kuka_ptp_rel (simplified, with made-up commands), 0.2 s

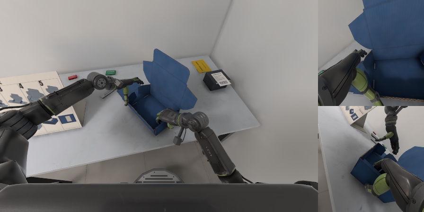R joints 2 13 -25 118 -148 67 157, 383 -21 834, 12 17 -98, 59 78 21, 30, tips 15 24 123, 22 67 124, 4 71 125, -12 68 122, -28 70 109. L joints 56 45 -69 87 80 -40 13, 545 134 882, -12 -36 -92, -90 43 -6, 96, tips 15 36 106, 22 -130 107, 4 -130 109, -12 -131 104, -30 -124 85. Torso joints 460. Base. Head 0 55. Camera 95 1 1418, 57 0 -82, 0 -100 0

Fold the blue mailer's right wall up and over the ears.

R: GRIP(25.2)
R: SET_thumb({thumb_x 0.5, thumb_y 8.6, thumb_z -0.2})
R: SET_index({index_x -1.4, index_y 5.4, index_z 1.4})
L: PTP_REL {A1 -0.03, A2 -0.05, A3 0.00, A4 -0.03, A5 -0.05, A6 0.02, A7 0.02}
